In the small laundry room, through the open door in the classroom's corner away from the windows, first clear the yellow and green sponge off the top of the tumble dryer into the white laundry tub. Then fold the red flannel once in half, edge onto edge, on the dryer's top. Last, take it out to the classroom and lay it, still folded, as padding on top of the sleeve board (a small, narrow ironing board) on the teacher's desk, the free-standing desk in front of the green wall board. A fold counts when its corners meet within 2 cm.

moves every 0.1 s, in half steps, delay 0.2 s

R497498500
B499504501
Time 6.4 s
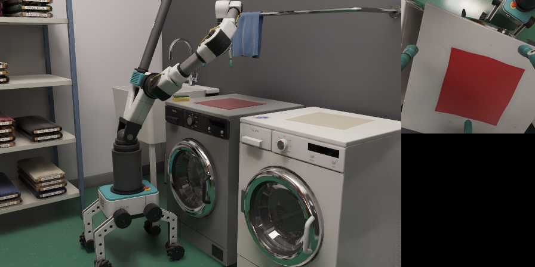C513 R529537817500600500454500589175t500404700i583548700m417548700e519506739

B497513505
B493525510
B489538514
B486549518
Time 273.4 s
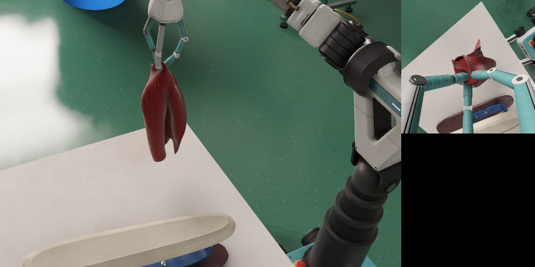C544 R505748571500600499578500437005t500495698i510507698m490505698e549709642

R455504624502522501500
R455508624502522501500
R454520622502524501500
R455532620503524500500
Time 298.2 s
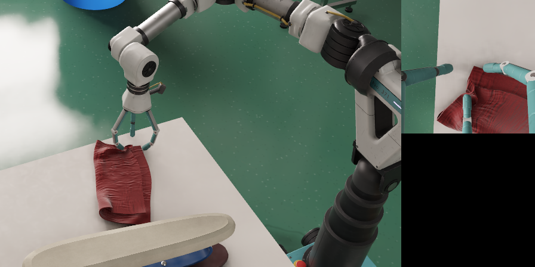C544 R492830580499600499514499401059t500465700i531517700m467517700e548731646

Rm504498500
R504488501m503499500
R504472501
R506452499501498498500m502500501
R509436497501496498500m501501501
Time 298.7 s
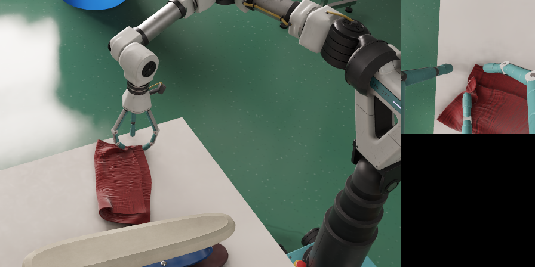C544 R492830580499600499514500401056t500465700i531517700m470515699e548731646

R518424491500490500500m498503501
R526416487500484500500m497503500e509478511
R527422485500482500500
R525436486501484498500
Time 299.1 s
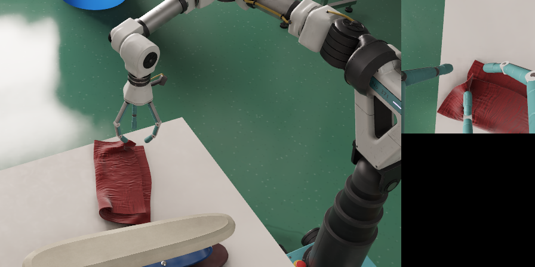C544 R493821580500600500516500401055t500465700i531517700m472516700e549729647

R518460491
R511478495
R507490497500498500500
hold
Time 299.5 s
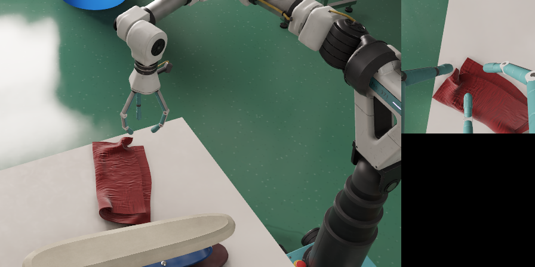C544 R497810577500600500525500403058t500465700i531517700m469518700e550726649

hold
hold
R502496487500494500500t500496500i503502500m497502500
R502494472500488500500t500494500i505503500m495503500
R502490448500480500500
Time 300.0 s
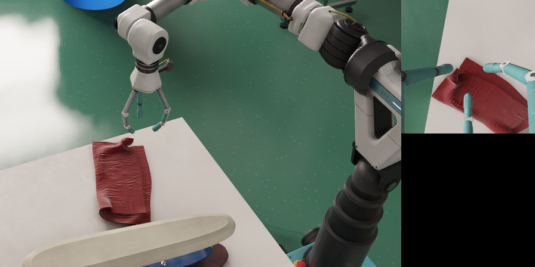C544 R497809577500600500526500403058t500465700i531517700m469518700e550726649

R502486431500472500500
R501482415500464500500
R501482408502460501500
R501482403500458500500
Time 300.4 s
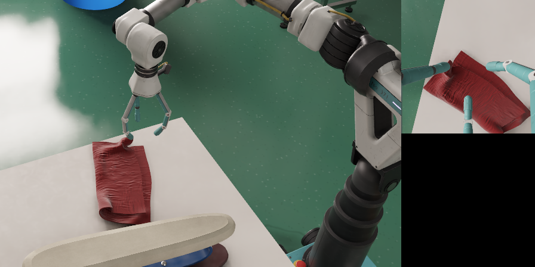C544 R497808570500600500535500406069t500459700i535520700m465520700e547725644

R502486402500458500500
R497490403499458502500e463488423
R494500403499458502500e466490420
R490508405499458502500
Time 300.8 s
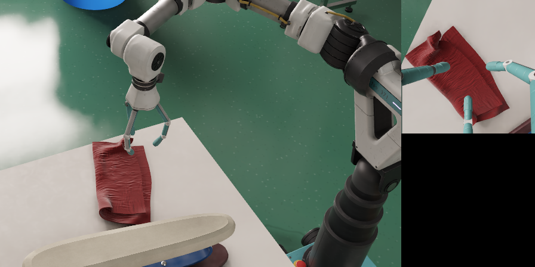C544 R497805554501600500557500418069t500459700i535520700m465521700e539723632

R489514407500458500500
R488518409500458500500
R487520410499458502500
R489518414499462502500
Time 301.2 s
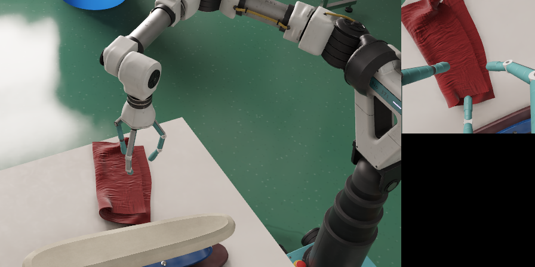C544 R495807538500600500575500434069t500459700i535520700m465521700e533721617

R490516423499466502500
R492512438499472502500
R495508455499480502500
R498502474499488502500
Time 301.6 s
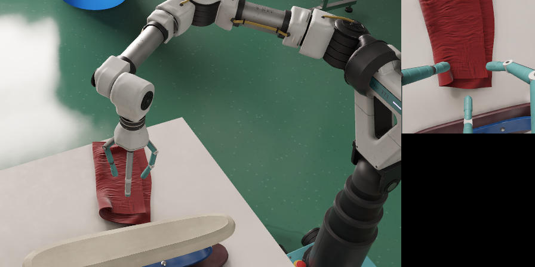C544 R492810523500600500588500453069t500459700i535520700m465521700e529723603

hold
hold
hold
R505498503498494499500t500498500i502502500m498501500
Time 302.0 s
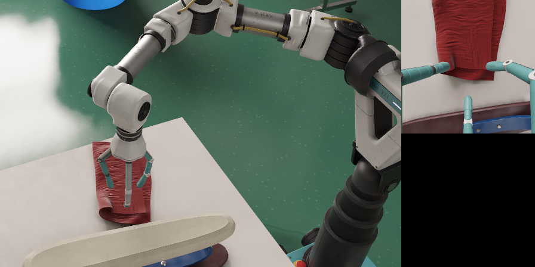C544 R491812517500600500593500462069t500459700i535520700m465521700e529724597

R510500507498486499500t500492500i507504500m493504500
R515500513497476498500t500487500i511507500m489507500
R520500516495466497500t500484500i514508500m486508500
R523500519493460495500t500484500i515508500m485508500
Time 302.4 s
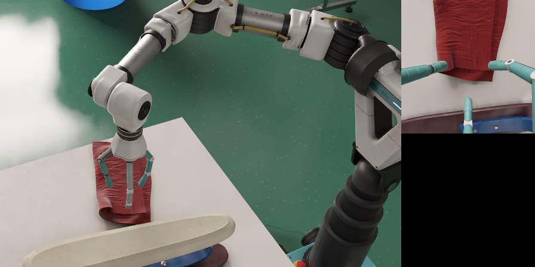C544 R492812518501600499594499467080t500453700i540523700m460523700e529725598

R524500522495456494500t500484500i515508500m485508500
R524500522495454494500t500486500i513507500m487507500
R524500522495454494500i508505499
R524502522495454494500
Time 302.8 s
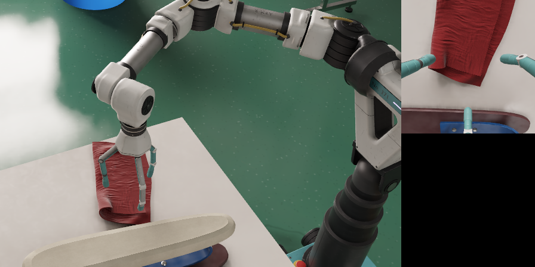C544 R495812521504600497599496490125t500431700i560534700m440534700e529726604

R526502523495454494500
R524502522493454495500e507506529
R525500520493454495500
R525500520493454495500
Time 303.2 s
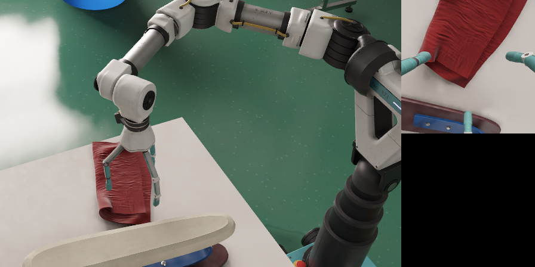C544 R499813525509600495598493517137t500425700i565538699m435537700e530728609

R525500520495454494500
R526502523495454494500
R524500522495454494500
R525500520495454494500
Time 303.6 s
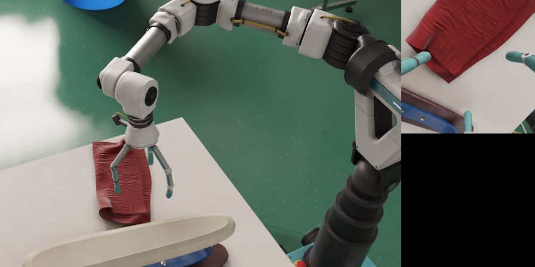C544 R504814529513599494590491544137t500425700i565538699m435537700e531729613

R525502520495456494500
R527504521495456494500
R525506520495456494500
R522520518495458494500
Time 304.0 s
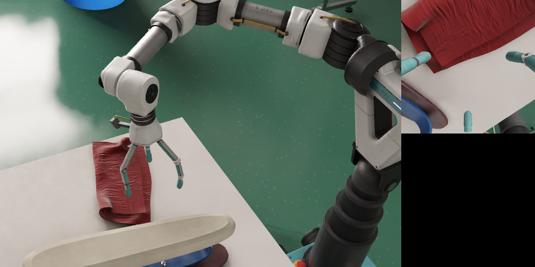C544 R508814532518598495574490566137t500425700i565538699m435537700e532730616

R519536515495464497500
R513550509497478498500
R508548506
R504534501
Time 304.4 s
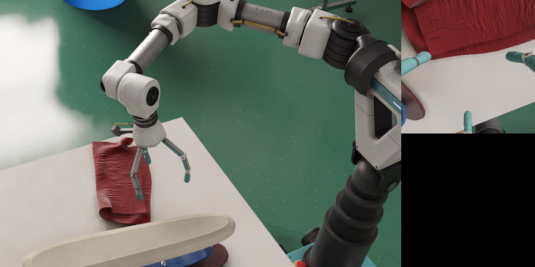C544 R511818535522597496556490582137t500425700i565538699m435537700e533733618

hold
R503502500500500500500
R503498500
hold
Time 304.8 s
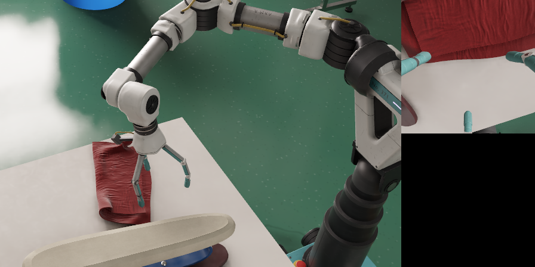C544 R512824536522597496554491584137t500425700i565538699m435537700e533735618

hold
R503508500e500500500
R503518500e500504497
R503526500497498500500
R502526501
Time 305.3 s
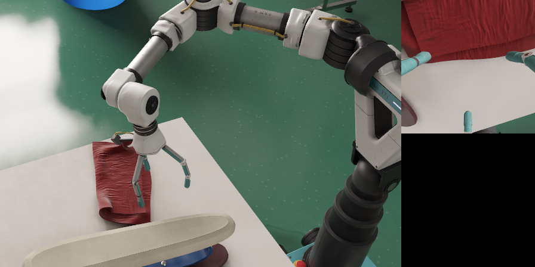C544 R512825536523597496554490584137t500425700i565538699m435537700e533735617

R502518501
hold
R503504500
hold
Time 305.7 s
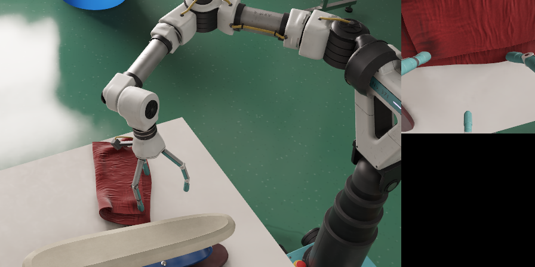C544 R512829536522597496553492584137t500425700i565538699m435537700e533737617

Ri501499501
hold
Ri501498501
hold
Rt500492499i507501500m495503499
R506504499500498497500t500485499i513505500m490506499
R508502496t500485499i515506500
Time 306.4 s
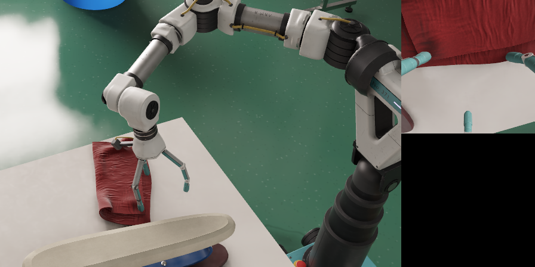C544 R512829536522598496553492584137t500425700i565538699m435537700e533737617

R508504496500496497500t500490499i515506499
R508504496498496499500i513504498m499501500
R508504499498494499500i510503498
R509504497t500505502i500498501m506497502
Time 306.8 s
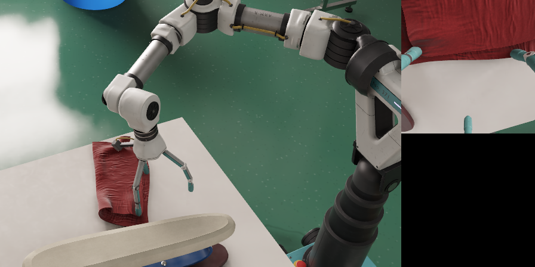C544 R512828535522597497552491585162t500409699i573543701m426543699e532737616

R509504497498494499500t500512503i489493502m513492503
R509504497t500519504i479487504m521488504
R511502495497496498500t500519503i475485504m521488502
R511502495498496496500t500511501i484490502m510494500
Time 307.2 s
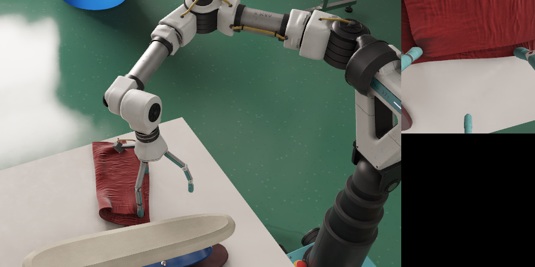C544 R513828534522598498550491586156t500413700i576545700m432539701e532736616

R508504496t500504499i494495500m500500498
Rt500501498i499498498
Rm496502498
R506502499498500499500t500501499
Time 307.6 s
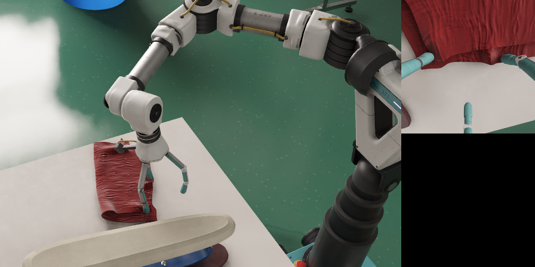C544 R514828534522597498548491587118t500429702i558535702m449529702e532737615

Rt500502500
Rt500502500i499498500
Ri499498500
Rt500501500i500499500m499501500
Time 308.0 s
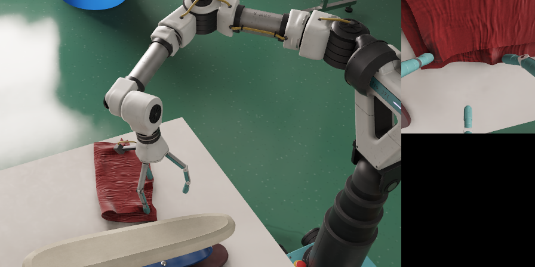C544 R514829534522597498548491587121t500430700i559535700m446531700e532737615

R503500500t500498500i502500500m496503500
Rt500493500i506502500m490506500
Rt500491499i509504500m488507499
Rt500492499i510504499m491505499
Rt500497499i510504499
Rt500499500i508503499
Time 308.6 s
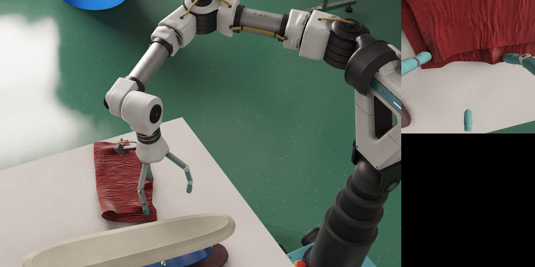C544 R514829534523597498548491587135t500424700i562537700m436537700e532737615

Ri507502499
hold
Ri505501500
Ri505500500
hold
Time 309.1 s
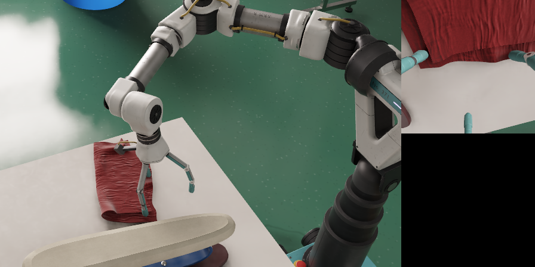C544 R514829534523597498548491587147t500420699i570541699m432539700e532737615

hold
R502492501i503499500
R502484501
R502478501i502499500
R503476500i499499500
R504482498i497500500
Ri497500500
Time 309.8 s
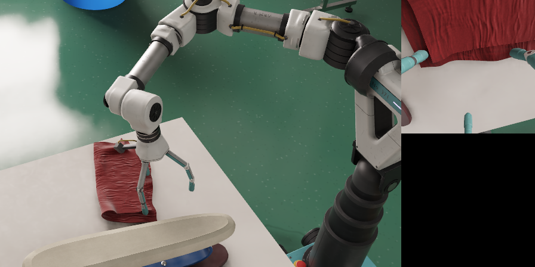C544 R514827534523597498548491587148t500420699i573540699m432539700e532736616

Ri498500500
hold
hold
R498498506t500506500i495497500m505497500
R494500513502502501500t500512500i490494500m510494500
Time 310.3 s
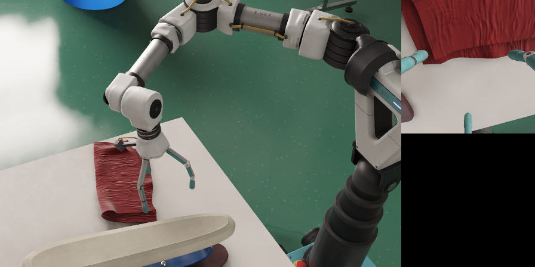C544 R514825534523597497548491587146t500420699i569540699m432539700e532735616

R489502516t500503500i498499500m501499500
R489504516503502500500t500512501i485491501m515492501
R492502511t500503500i497499500m502499500
R498500506t500503500i497499500m502499500
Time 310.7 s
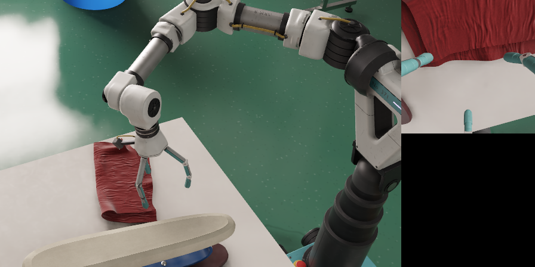C544 R513825536523597498549491587131t500428700i563536699m438536700e532736617

hold
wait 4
R503504500
R503512500
R503520500
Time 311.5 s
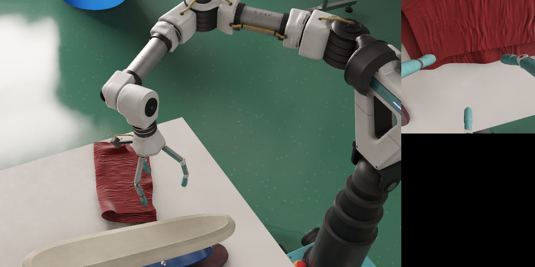C544 R512826537523597498549490587120t500434700i557533700m443533700e533736617

R503520500
R503512500
R503506500
Ri500499500
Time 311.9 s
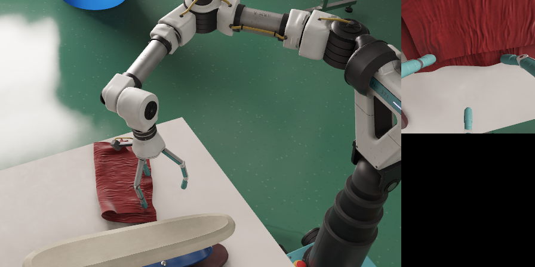C544 R512829537523597498549490587120t500434700i557533700m443533700e533737617

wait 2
Rt500492499i506502500m495503499
Rt500488499i510504500m493504499
Rt500487500i511504500
Rt500490500i511504500
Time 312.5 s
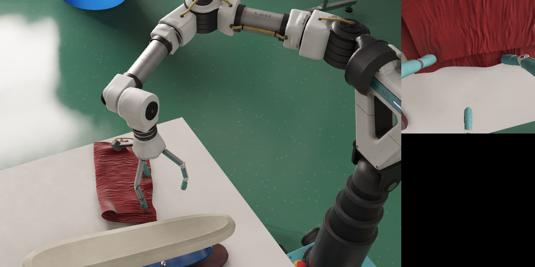C544 R512829537522597498549491587121t500434700i557534699m441534700e533737617

Ri510503499
hold
Rt500498500i503500500m503498501
Rt500505501i494496501m509495501
Rt500511501i487492501m514492501
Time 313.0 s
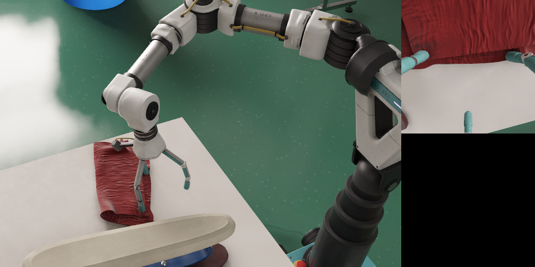C544 R512829537522597498549490587139t500422699i565538700m436537699e533737617

Rt500514501i484490501m514492501
Ri489492501m508495500
Rt500509500i494495500m504497499
Rt500508500
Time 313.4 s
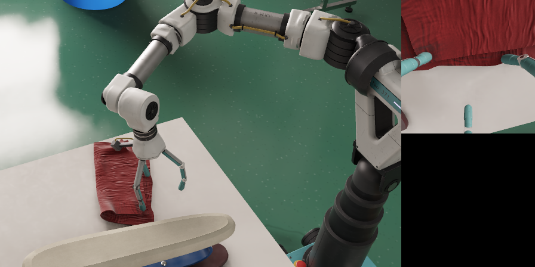C544 R512829537522598498549491587116t500429700i555533700m450529700e533737617

Ri496497500m488507500
Rm486508500
Rm480512498
Rm480512496
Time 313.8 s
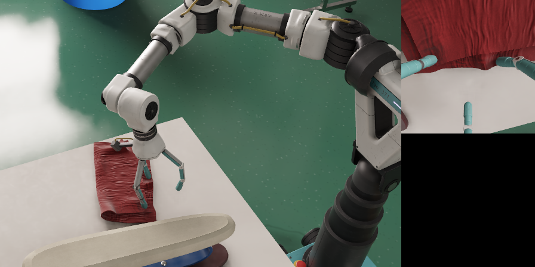C544 R512829537522597498549491587106t500436700i550529700m450528700e533737617

Rm483510496
Rm488507498
Rm491505499
Rm493504499
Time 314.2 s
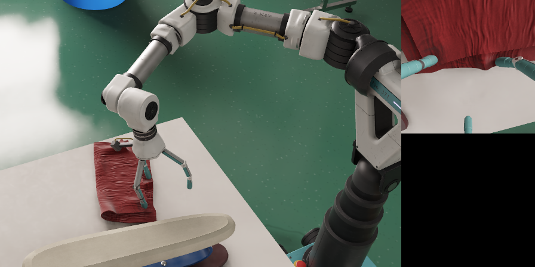C544 R512829537522597498549491587125t500437700i549529700m425544697e533737617

Rm492504498
Rm492504498
Rm493504498
Rm494504498
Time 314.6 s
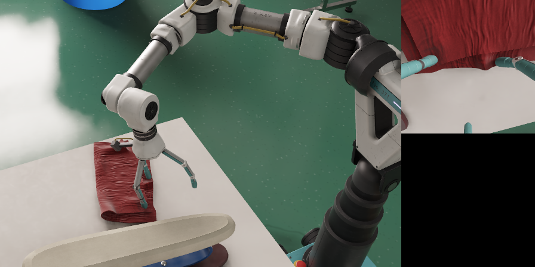C544 R512829537522597498549491587134t500437700i549529700m413550695e533737617

Rm494504498
Rm494504498
Rm494504498
R506506502503500502500m495503498
